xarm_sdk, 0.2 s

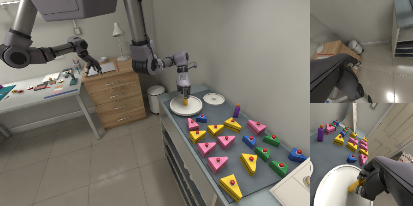R 276 -330 103, 0 0 -100, -89 -45 0, 17, tips 15 30 124, 22 61 126, 5 62 125, -12 43 56, -28 40 51. L 168 304 212, -33 4 -94, -94 5 34, 96, tips 15 12 123, 26 -105 124, 5 -106 125, -16 -106 122, -40 -102 103. Base. Camera -447 -565 604, 68 44 -58, 47 -88 -11
right.set_servo_cartesian([275.8, -330.2, 103.0, 179.9, 0.2, -63.3])
right.set_gripper_position(151)
right.move_thumb(15.2, 29.7, 124.4)
right.move_index(21.7, 61.4, 125.7)
right.move_middle(5.0, 62.0, 125.4)
right.move_ring(-11.8, 43.4, 55.9)
right.move_little(-27.8, 40.2, 51.1)
left.set_servo_cartesian([167.5, 304.2, 212.5, 160.4, 1.3, -93.5])
left.set_gripper_position(850)
left.move_thumb(15.0, 12.0, 123.1)
left.move_index(25.9, -105.4, 124.4)
left.move_middle(5.0, -106.2, 125.3)
left.move_ring(-16.1, -106.3, 121.7)
left.move_little(-39.7, -102.0, 103.2)
base.move(0.0, 0.0, 0.0)

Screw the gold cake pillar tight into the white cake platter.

right.set_servo_cartesian([275.0, -329.4, 102.5, 179.8, 0.2, -57.5])
right.set_gripper_position(158)
right.move_thumb(14.9, 29.5, 124.2)
right.move_index(21.7, 62.0, 125.5)
right.move_middle(5.0, 62.4, 125.8)
right.move_ring(-11.7, 43.5, 55.9)
right.move_little(-27.6, 40.3, 51.2)
left.set_servo_cartesian([167.1, 304.6, 212.5, 160.4, 1.3, -93.5])
base.move(0.0, 0.1, 0.0)
